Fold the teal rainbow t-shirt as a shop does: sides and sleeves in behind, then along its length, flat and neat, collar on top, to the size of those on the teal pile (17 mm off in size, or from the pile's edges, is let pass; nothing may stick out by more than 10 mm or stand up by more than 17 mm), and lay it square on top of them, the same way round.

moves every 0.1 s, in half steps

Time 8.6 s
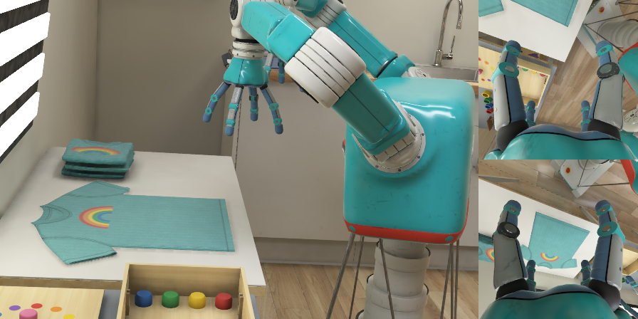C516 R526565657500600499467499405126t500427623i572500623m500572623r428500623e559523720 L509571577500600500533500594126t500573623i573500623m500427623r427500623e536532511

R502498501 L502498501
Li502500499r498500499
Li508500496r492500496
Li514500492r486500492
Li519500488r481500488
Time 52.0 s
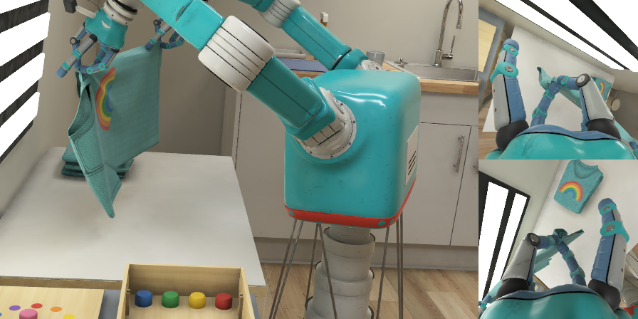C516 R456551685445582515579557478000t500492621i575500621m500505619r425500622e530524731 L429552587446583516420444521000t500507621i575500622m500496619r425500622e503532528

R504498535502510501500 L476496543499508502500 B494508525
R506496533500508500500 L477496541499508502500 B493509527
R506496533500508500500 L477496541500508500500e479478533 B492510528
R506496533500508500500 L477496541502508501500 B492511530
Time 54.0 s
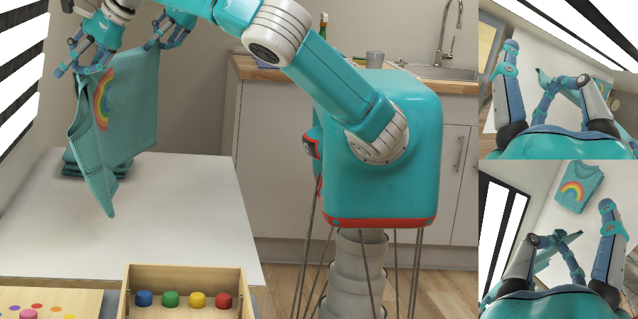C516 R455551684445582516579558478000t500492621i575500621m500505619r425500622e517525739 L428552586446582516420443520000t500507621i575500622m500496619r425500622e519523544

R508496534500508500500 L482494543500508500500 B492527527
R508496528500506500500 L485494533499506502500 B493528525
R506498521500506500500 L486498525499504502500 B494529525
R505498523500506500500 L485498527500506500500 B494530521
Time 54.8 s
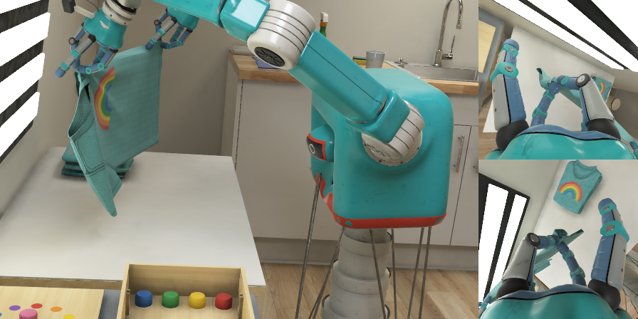C516 R457551685445582516578558477000t500492621i575500621m500505619r425500622e514525741 L428552588446583516420444521000t500507621i575500622m500496619r425500622e522525551

R505498518 L492496520499504502500 B497533509
R507496517500504500500 L494496519499504502500 B497533505
R508496513 L497494518
R504498508 L497498510500502500500
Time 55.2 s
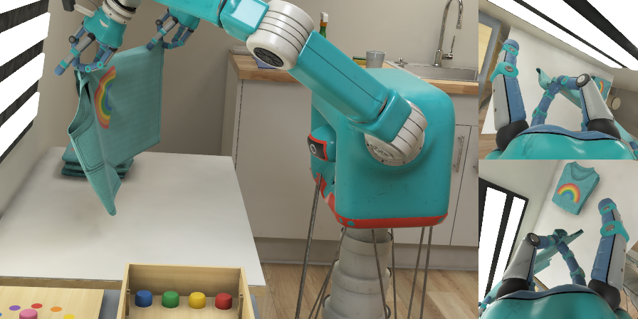C516 R457551687445582517578558476000t500492621i575500621m500505619r425500622e514525742 L427551590446582517421443522000t500507621i575500622m500496619r425500622e521526554

R505498506 L499498504
R506496506500502500500 L502496507
R505496506 L500496506
R501498504 L499498504500502500500
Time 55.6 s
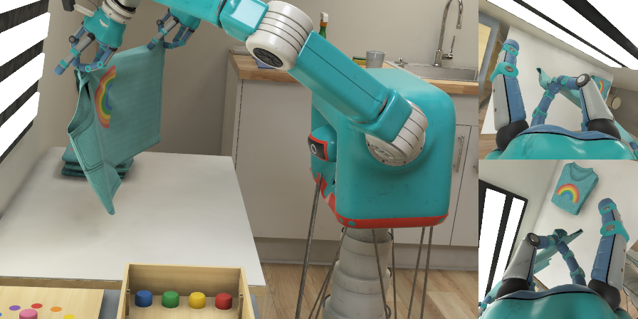C516 R458551688445582517578557475000t500492621i575500621m500505619r425500622e514525743 L427551591446582517421443523000t500507621i575500622m500496619r425500622e521526556

R501498503
L502496501
hold
hold
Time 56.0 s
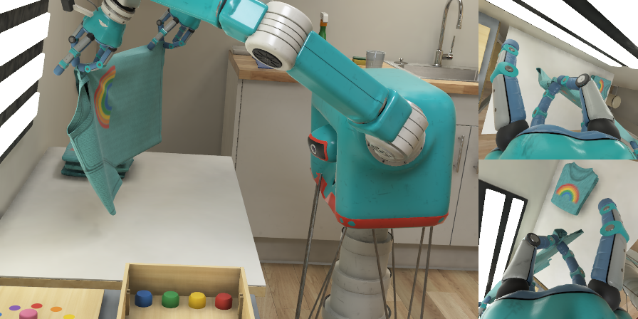C516 R458551688445582517578557475000t500492621i575500621m500505619r425500622e514525743 L427551591446582518421443524000t500507621i575500622m500496619r425500622e521527556

hold
B500500500
hold
hold
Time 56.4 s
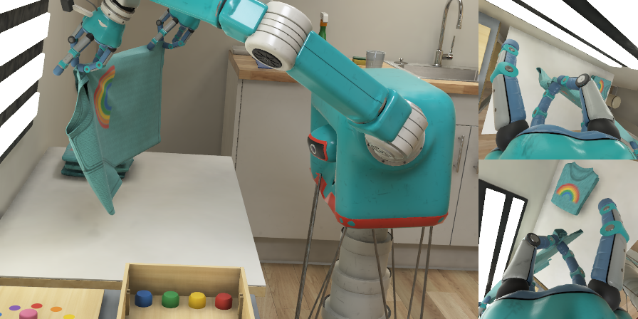C516 R458551687445582517578557476000t500492621i575500621m500505619r425500622e514525743 L427552591446582518421443523000t500507621i575500622m500496619r425500622e521527556

hold
hold
hold
L502496501
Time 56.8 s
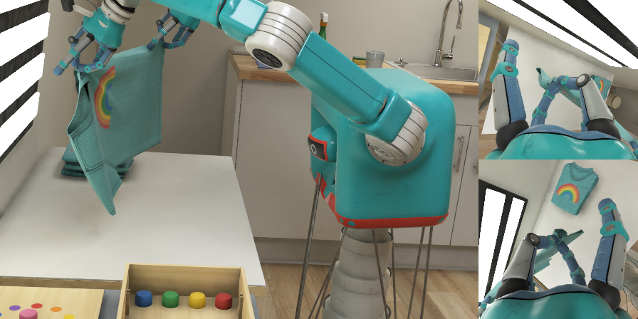C516 R458551688445582517578557476000t500492621i575500621m500505619r425500622e514525743 L427552591446582518421443523000t500507621i575500622m500496619r425500622e521527556

hold
L502496501
hold
hold
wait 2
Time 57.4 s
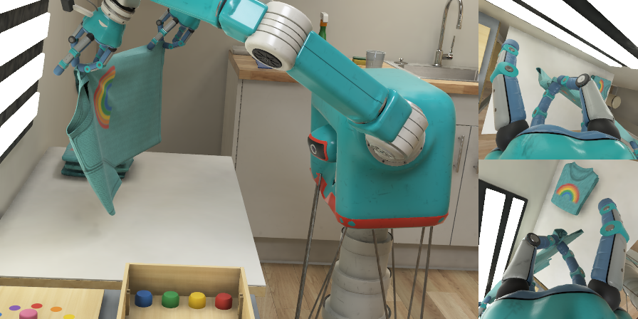C516 R458551688445582517578557476000t500492621i575500621m500505619r425500622e514525743 L427551591446582518421443523000t500507621i575500622m500496619r425500622e521527556

R492496498501498503500 L499496496501498503500
R480498496503496505500 L497498489501496504500
R473498494502492507500 L497498484502492507500
R467496492501492509500 L495498484501492509500
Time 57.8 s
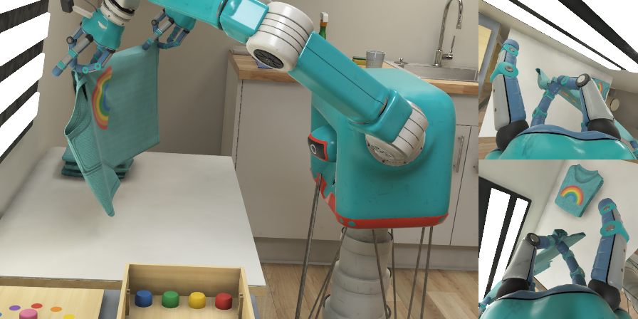C516 R454551687442580516577560479000t500492621i575500621m500505619r425500622e513526742 L426552589443581517422441520000t500507621i575500622m500496619r425500622e522527554

R461496490501492509500 L493496481501490509500
R458498487503490511500 L492496479503490511500
R454498486503488511500 L490498478502490513500
R450496486502488513500 L489498476502488513500
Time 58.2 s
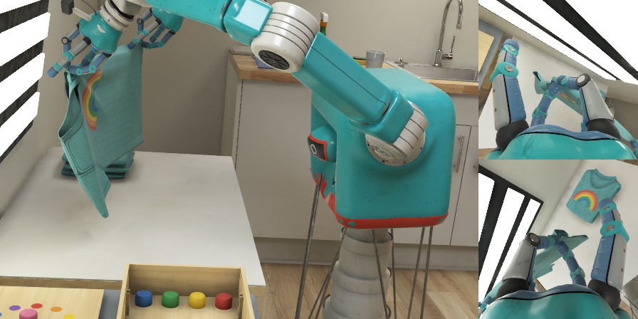C516 R444551684435575513574566486000t500492621i575500621m500505619r425500622e510528739 L424552585436575513426434514000t500507621i575500622m500496619r425500622e523526550

R446496485502488515500 L486496477502488513500
R445498483502488515500 L484498476502488515500
R443498482503488518500 L485498474502488515500
R441498480503488518500e488510479 L482498476502488515500
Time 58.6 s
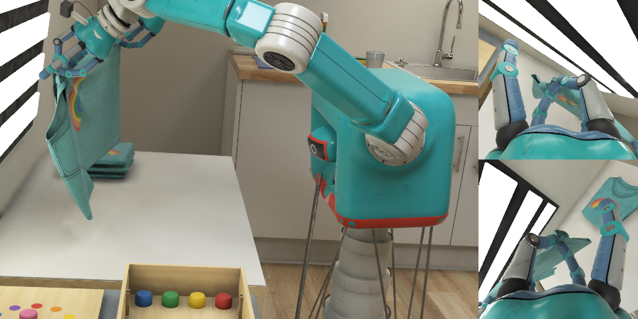C516 R431551680427567508567574493000t500492621i575500621m500505619r425500622e507531736 L420552579427568508432427506000t500507621i575500622m500496619r425500622e525526547

R441496480501490517500 L482498476501488517500
R441496480500490519500 L481498475499490516500
R443498480500490519500 L480498477499490516500
R445498481501490517500 L479502481499490516500
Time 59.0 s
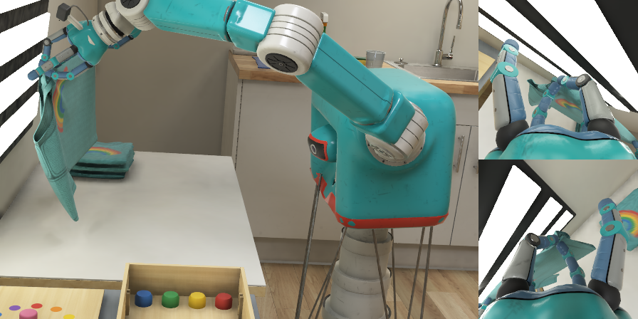C516 R417551675418557503557582499000t500492621i575500621m500505619r425500622e504534731 L415552574419559502441419500000t500507621i575500622m500496619r425500622e525527546

R449500482499490516500 L479502481499492516500
R451504483499492516500 L479504481501492517500
R455504484499492516500 L480506483499492516500t500477481
R459506485499494516500 L482506484498492514500
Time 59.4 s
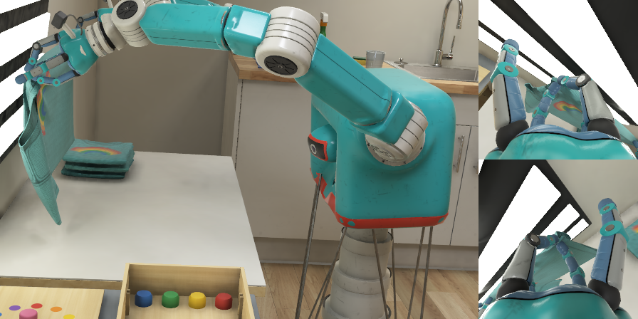C516 R406552671412548497548588502000t500492621i575500621m500505619r425500622e501539726 L409553570412548497452412497000t500507621i575500622m500496619r425500622e524528546

R464504487500496515500 L483504486500494513500
R470504489500496513500 L485504489500496513500
R474504490499496510500 L488504490499496510500e493502508
R481502494500496508500 L492502493498498508500
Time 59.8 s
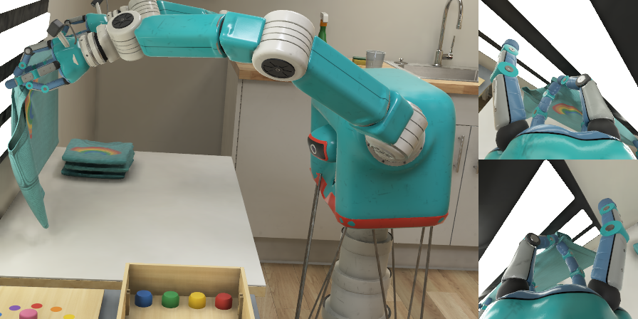C516 R398554668408539494539592503000t500492621i575500621m500505619r425500622e499543721 L405555567409541493460409496000t500507621i575500622m500496619r425500622e523529547

R497504497 L501502496499498504500
R511508499500500500500 L513510498501498498500
R520512502499500496500 L521512500
R524516503499500496500 L524514503501500496500
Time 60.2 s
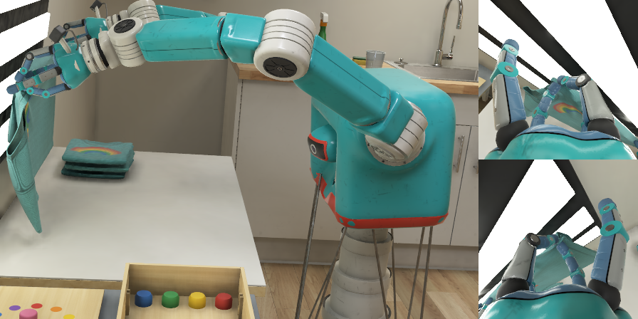C516 R398556668408538493538592503000t500492621i575500621m500505619r425500622e498544723 L406557567409540492460408496000t500507621i575500622m500496619r425500622e524529546

R524518503499500496500 L526516504501500496500
R526520504502500494500 L529518503500500494500
R530520503502500494500 L531522501500500494500
R534524504500500494500e505494523 L533524502500500494500
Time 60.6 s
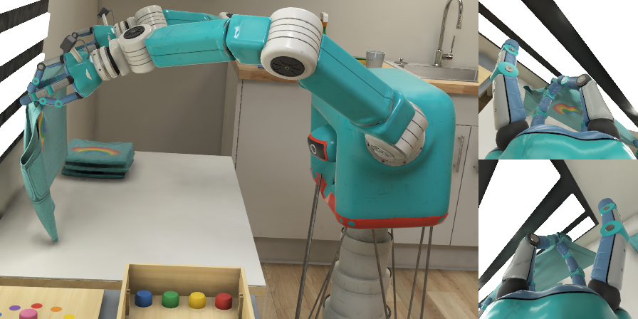C516 R405562668410543493542590504000t500492621i575500621m500505619r425500622e499545728 L413562568410544493457410496000t500507621i575500622m500496619r425500622e526528543

R535528503500500494500 L537526503500500494500
R537528503500500494500 L539526504502500494500
R539528504500500492500 L539528504502500492500e515494486
R539530504500500492500 L541530504500500492500e514494488
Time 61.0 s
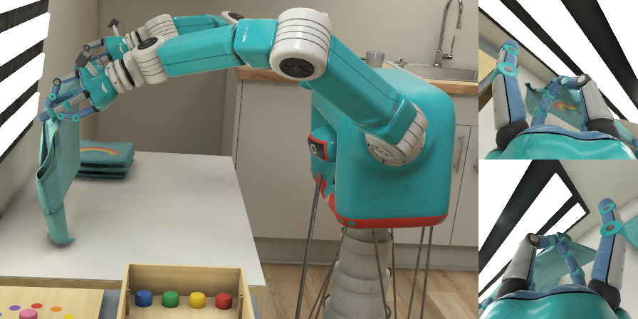C516 R411568669412547493546589504000t500492621i575500621m500505619r425500622e500544733 L419568568412547493453412495000t500507621i575500622m500496619r425500622e530527539

R539532504500500492500 L541530504500500492500e513498485
R541534504502500492500 L541532504500500492500e514500483
R541532504502500492500 L541532502500500492500e513500485
R541532504500502492500 L542532505500500492500
